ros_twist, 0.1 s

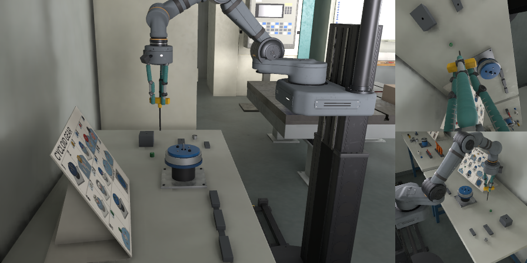R 606 -13 234, 1 1 -100, -98 -22 -1, 30. Base. Camera 558 1329 532, -7 -95 -30, -100 7 2

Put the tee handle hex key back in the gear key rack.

twist: {linear: {x: 0.051, y: -0.163, z: -0.023}, angular: {x: 0.01, y: -0.02, z: 0.32}}
gripper: {position: 0.020}
cmd_vel: {linear: {x: 0.000, y: 0.000}, angular: {z: 0.00}}
